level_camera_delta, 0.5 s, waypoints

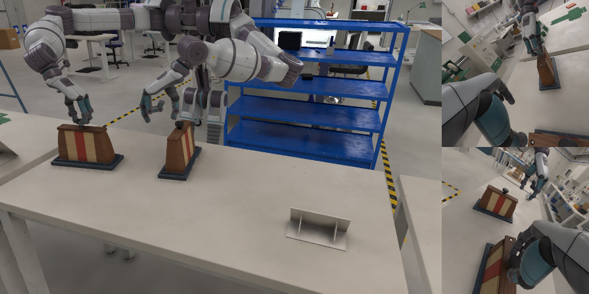R -536 441 1127, -1 100 1, 88 2 -47, 25, tips 21 35 153, 34 81 154, 9 80 154. L -207 392 1031, -1 100 0, 94 0 35, 46, tips 21 -13 152, 22 -103 153, 9 -54 92. Base. Camera 627, 0 44 90, 100 -1 0

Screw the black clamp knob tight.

R501501501498570499485t504527492i498488497m499486495 L500501500500500500499t500500500m500500500 B500500500
